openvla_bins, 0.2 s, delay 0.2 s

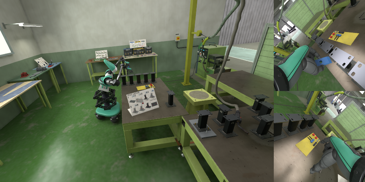R -120 -310 2298, 17 86 48, 87 -36 33, 71, tips 15 -12 123, 16 105 124, 6 43 74, -10 40 66, -21 39 60. L -175 -492 2677, 19 89 41, -96 7 28, 12, tips 16 -28 124, 16 -65 125, 6 -45 63, -10 -43 55, -22 -42 51. Base. Camera 1075, -8 -89 -44

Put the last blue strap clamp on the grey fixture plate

128 128 128 128 128 128 190 128 128 128 128 128 128 128 128 128 128 128 128 128 128 128 128 128 128 128 128 128 0 128 128 128 128 128 128 128 128 128 128 128 128 128 128 128 128 142 128
